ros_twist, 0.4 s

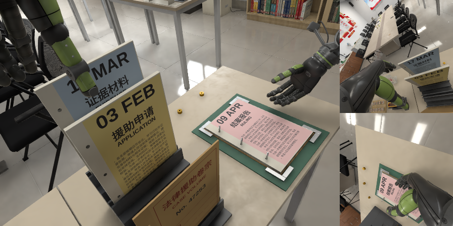R 375 -490 99, 65 74 -16, 10 -30 -95, 67, tips 15 7 125, 21 88 126, 4 90 125, -12 91 121, -28 92 108. L 514 29 450, 0 0 -100, -100 0 0, 96, tips 15 12 123, 21 -106 124, 4 -106 125, -13 -107 122, -28 -104 102. Camera 270 132 567, 49 -57 -66, -83 -53 -16

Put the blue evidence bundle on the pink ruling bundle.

right_twist: {linear: {x: 0.027, y: 0.036, z: 0.092}, angular: {x: -0.23, y: -0.56, z: 0.22}}
right_gripper: {position: 0.059}
right_thumb: {thumb_x: -0.001, thumb_y: 0.012, thumb_z: 0.000}
right_index: {index_x: 0.000, index_y: -0.010, index_z: 0.001}
right_middle: {middle_x: 0.000, middle_y: -0.010, middle_z: 0.000}
right_ring: {ring_x: 0.000, ring_y: -0.012, ring_z: 0.000}
right_little: {little_x: 0.000, little_y: -0.010, little_z: 0.003}
left_twist: {linear: {x: 0.000, y: 0.000, z: 0.000}, angular: {x: 0.00, y: 0.00, z: 0.00}}
left_gripper: {position: 0.096}
left_thumb: {thumb_x: 0.000, thumb_y: 0.000, thumb_z: 0.000}
left_index: {index_x: 0.000, index_y: 0.000, index_z: 0.000}
left_middle: {middle_x: 0.000, middle_y: 0.000, middle_z: 0.000}
left_ring: {ring_x: 0.000, ring_y: 0.000, ring_z: 0.000}
left_little: {little_x: 0.000, little_y: 0.000, little_z: 0.000}
